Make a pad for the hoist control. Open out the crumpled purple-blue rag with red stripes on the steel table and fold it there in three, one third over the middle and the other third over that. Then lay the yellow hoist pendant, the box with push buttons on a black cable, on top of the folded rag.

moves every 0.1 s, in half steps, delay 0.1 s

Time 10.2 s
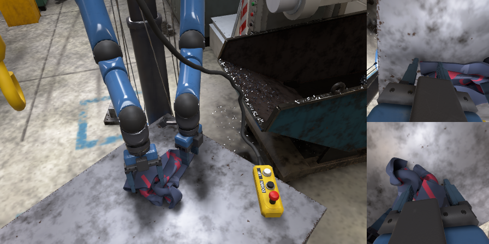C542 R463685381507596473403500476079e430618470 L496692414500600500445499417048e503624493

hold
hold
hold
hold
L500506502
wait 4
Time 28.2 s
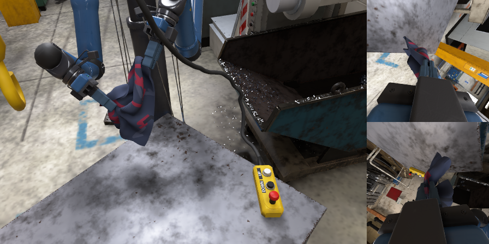C542 R441635421574564478488544589011e400646498 L469605429456568441464427443004e500634503

R506486521539516466500 L496454491485512505500
R505490517529512475500 L497466493489510504500
R502492509519506485539 L499478496491506502500
R501496504509502494500 L500488498
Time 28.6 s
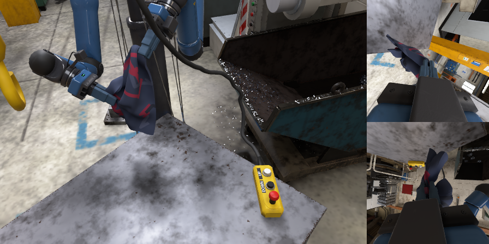C542 R442633425584551484506521598011e399647500 L468597427449561439462420453004e502632500

hold
hold
hold
hold
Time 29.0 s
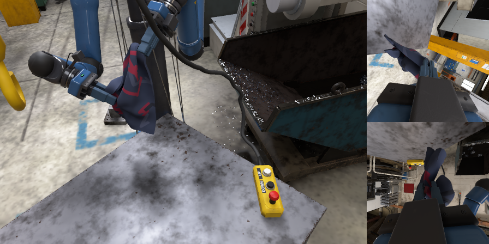C542 R442633425585550485506519598033e399647500 L468596427449560438462420454004e502631500

hold
hold
L500498500
R491504504502502498500 L498496500
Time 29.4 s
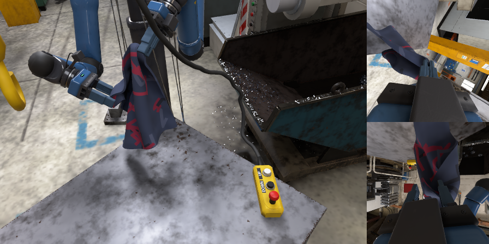C542 R442633425585550485506519598050e399647500 L468596427449560438462420454004e502631500

R480508509505504495504 L498492500
R467516514508506491500 L498486500498502502500
R454522520510506490507 L498480498498504502500
R445526522510506488500 L496476497498504502500
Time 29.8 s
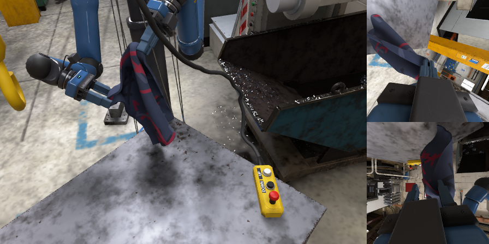C542 R437635428587547484510514599056e396649505 L468594426448559438462419455004e502630499

R443528524510508488500 L496476497498504502500
R445528524512508490500 L496478497498504502500
R449526521512506490503 L498478498498504502500
R463520515508504491500 L498484498498504502500
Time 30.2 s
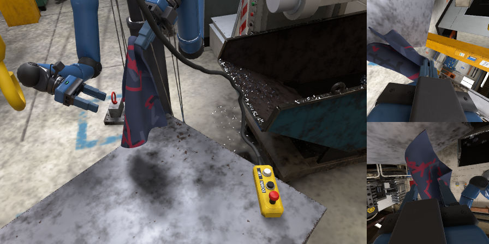C542 R424641433590540483517504599060e393652512 L467589426446558439462418457004e502627495

R476512510505504495500 L500490498
hold
R498502502
hold
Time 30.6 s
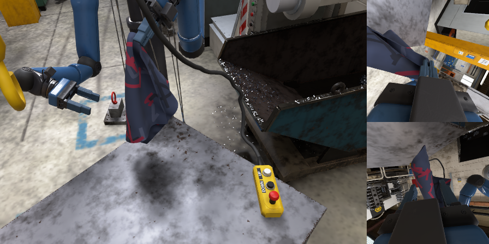C542 R420644435591537482519500598060e393652514 L467587425445557439462418458004e503626495

hold
R500498500
hold
R500498502
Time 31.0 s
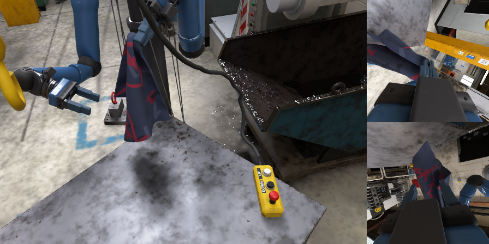C542 R420644435591538482519500598060e393652514 L467587425445557439462418458004e503626495

R500498502
hold
R500498500
hold
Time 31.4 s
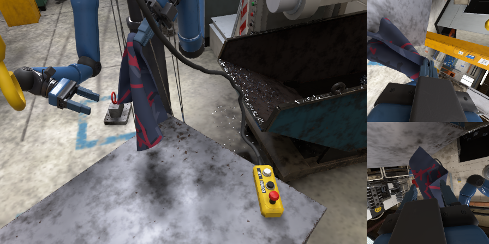C542 R420644435591538482519500598060e393652514 L467587425445557439462418458004e503626495

hold
hold
hold
hold
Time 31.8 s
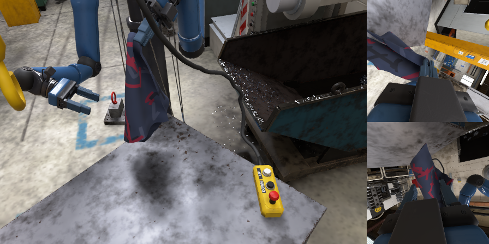C542 R419643435591538482519500598060e393652514 L467587425445557439462418458004e503626495

hold
hold
hold
hold
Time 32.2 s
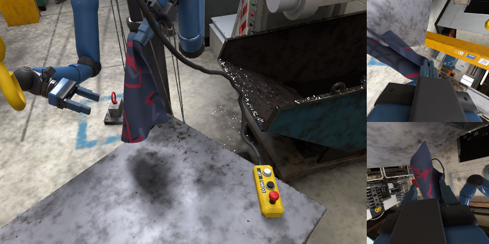C542 R420643435591538482519500598060e393652514 L467587425445557439462418458004e503626495

hold
hold
hold
hold
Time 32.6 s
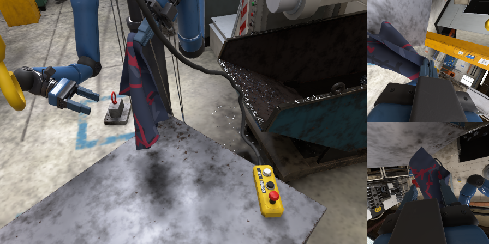C542 R420644435591538482519500598060e393652514 L467587425445557439462418458004e503626495

hold
hold
hold
hold
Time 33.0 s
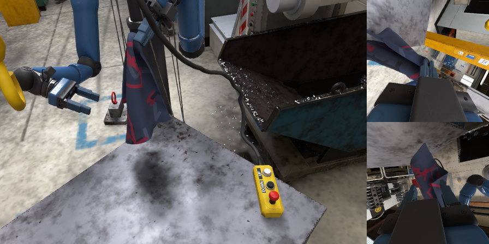C542 R419644435591538482519500598060e393652514 L467587425445557439462418458004e503626495

hold
hold
hold
hold
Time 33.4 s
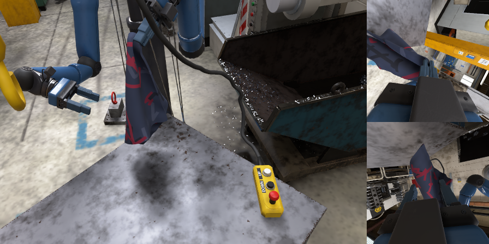C542 R420644435591538482519500598060e393652514 L467587425445557439462418458004e503626495

hold
hold
hold
hold
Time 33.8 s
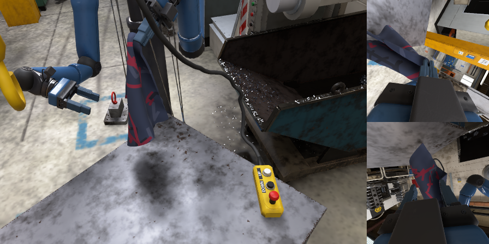C542 R420644435591538482519500598060e393652514 L467587425445557439462418458004e503626495

hold
hold
hold
hold
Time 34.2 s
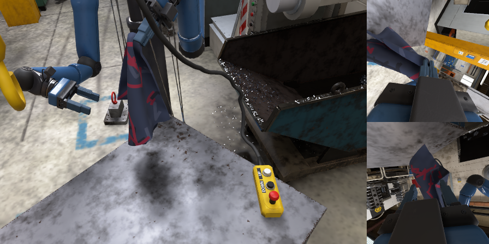C542 R420644435591538482519500598060e393652514 L467587425445557439462418458004e503626495

hold
hold
hold
hold
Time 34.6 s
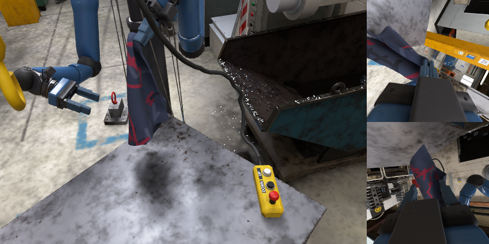C542 R420644435591538482519500598060e393652514 L467587425445557439462418458004e503626495

hold
hold
hold
hold
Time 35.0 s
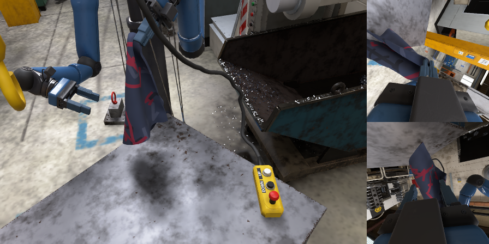C542 R419644435591538482519500598060e393652514 L467587425445557439462418458004e503626495

hold
hold
hold
hold
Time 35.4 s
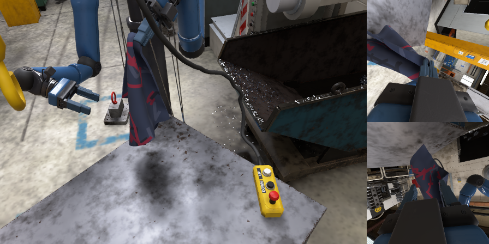C542 R420644435591538482519500598060e393652514 L467587425445557439462418458004e503626495

hold
hold
hold
hold
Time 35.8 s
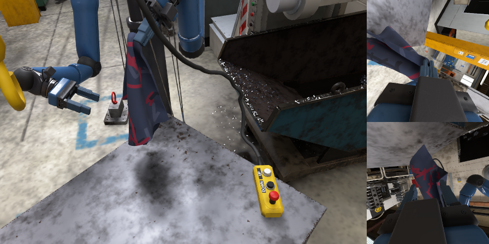C542 R420644435591538482519500598060e393652514 L467587425445557439462418458004e503626495

hold
hold
hold
hold
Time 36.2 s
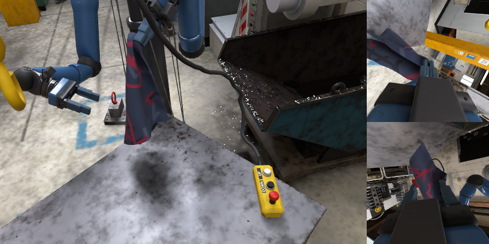C542 R420644435591538482519500598060e393652514 L467587425445557439462418458004e503626495

hold
hold
hold
hold
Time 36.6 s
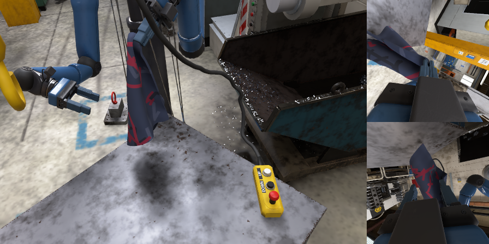C542 R420644435591538482519500598060e393652514 L467587425445557439462418458004e503626495

hold
hold
hold
hold
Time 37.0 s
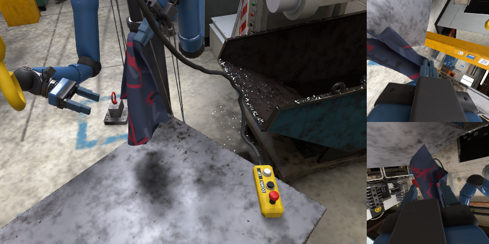C542 R420644435591538482519500598060e393652514 L467587425445557439462418458004e503626495

hold
hold
hold
hold
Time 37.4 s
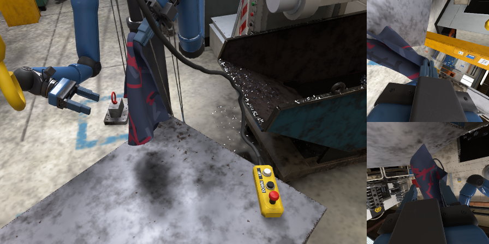C542 R419644435591538482519500598060e393652514 L467587425445557439462418458004e503626495

hold
hold
hold
hold
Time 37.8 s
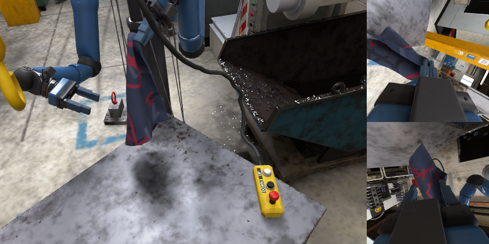C542 R419644435591538482519500598060e393652514 L467587425445557439462418458004e503626495

hold
hold
hold
hold
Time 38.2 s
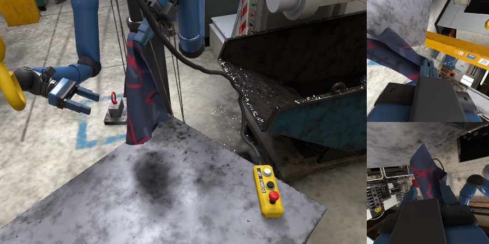C542 R419644435591538482519500598060e393652514 L467587425445557439462418458004e503626495

hold
hold
hold
hold
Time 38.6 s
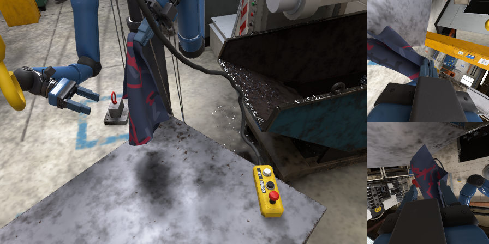C542 R420644435591538482519500598060e393652514 L467587425445557439462418458004e503626495

hold
hold
hold
hold
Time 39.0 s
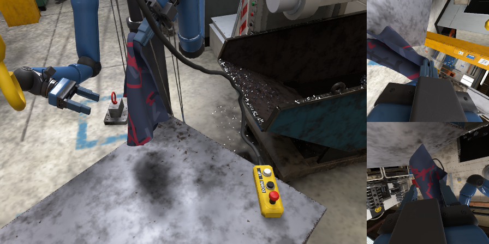C542 R420644435591538482519500598060e393652514 L467587425445557439462418458004e503626495

hold
hold
hold
hold
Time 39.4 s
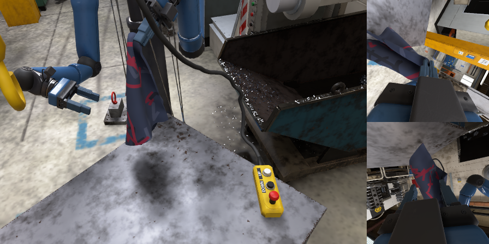C542 R420644435591538482519500598060e393652514 L467587425445557439462418458004e503626495

hold
hold
hold
hold
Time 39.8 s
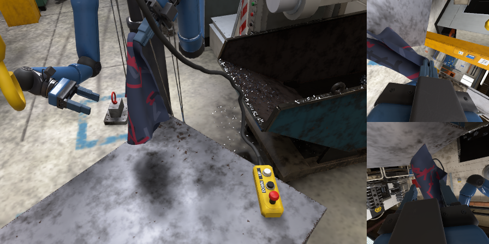C542 R420644435591538482519500598060e393652514 L467587425445557439462418458004e503626495

hold
hold
hold
hold
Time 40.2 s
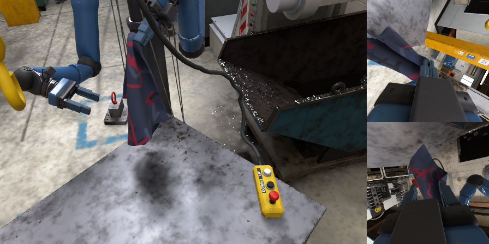C542 R419644435591538482519500598060e393652514 L467587425445557439462418458004e503626495

hold
hold
hold
R502498502500498500497
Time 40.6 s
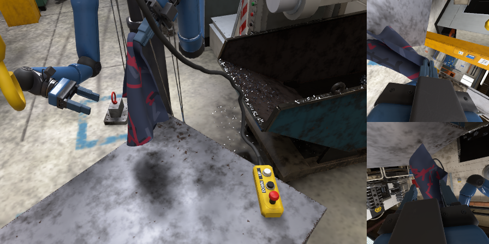C542 R420644435591538482519500598060e393652514 L467587425445557439462418458004e503626495

R511496506500494498500
R525492509500490498500
R540488514500484498497
R550484517501480496493
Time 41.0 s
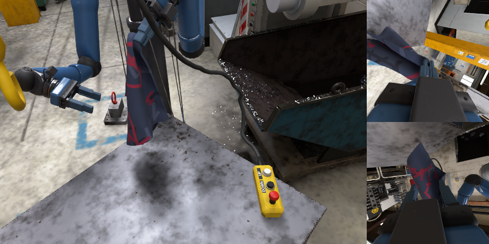C542 R423642436592537488513500599054e394652512 L467587425445557439462418458004e503626495

R553484520499478494500
R553484520499478494496
R551486520499480494500
R548488517499484494500
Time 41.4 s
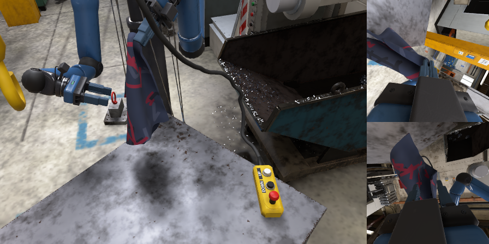C542 R435639440594533503497500600046e397651510 L467587425445557439462418458004e503626495

R541498512
R535504507500496498500
R532508504
R530510502
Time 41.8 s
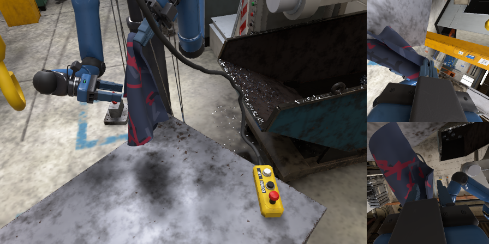C542 R444639442595531509490500600046e399651510 L467587425445557439462418458004e503626495

R530510503
R530510503
R526508503
R518506503
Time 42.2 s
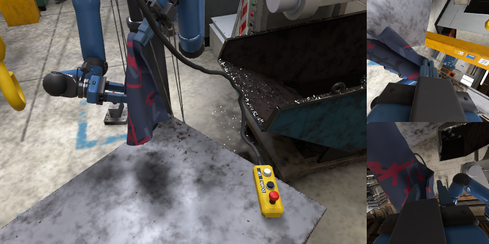C542 R451641443595531509490500600046e401652512 L467587425445557439462418458004e503626495

hold
hold
hold
hold
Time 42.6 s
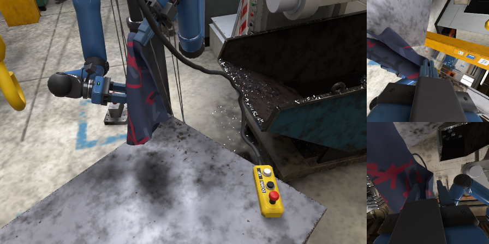C542 R452642443595531509491500600046e401652512 L467587425445557439462418458004e503626495

hold
R500498500500500500460
R500500500500500500460
R500500502500500500460
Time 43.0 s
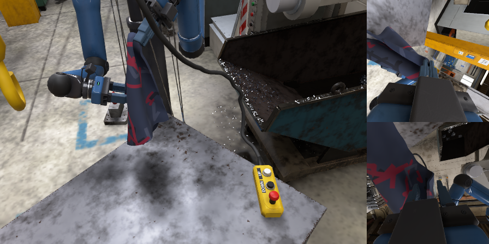C542 R452642443595531509491500600046e401652512 L467587425445557439462418458004e503626495

hold
R500498500500500500460
R500498500500500500473
hold
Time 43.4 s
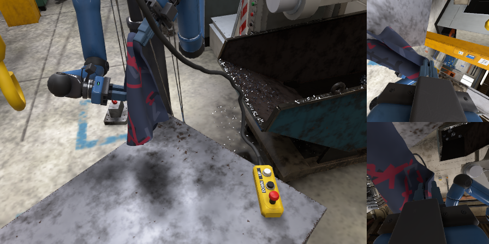C542 R452642443595531509491500600008e401652512 L467587425445557439462418458004e503626495

hold
hold
hold
hold
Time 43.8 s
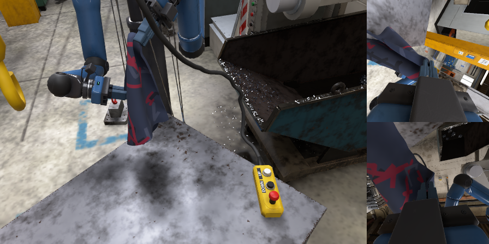C542 R452642443595531509491500600007e401652512 L467587425445557439462418458004e503626495

hold
R493494495493502505500 L499502506502496502500
R482488489484504511500 L500508512505492505500
R465478479472506517500 L501514518509486506500
R451470469463508524500 L500520524513480508500
